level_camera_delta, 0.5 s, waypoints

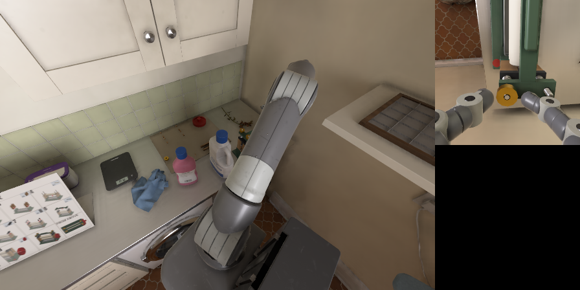R 349 630 727, -1 100 2, -46 -2 89, 33, tips 0 -29 176, 30 124 157, 0 27 178, -30 124 157. Base. Head -49 49. Camera 861, 0 76 65, 100 0 0

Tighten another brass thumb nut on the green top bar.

R500504499501406501501t500500500i500499500m500500500r500500500 E501500
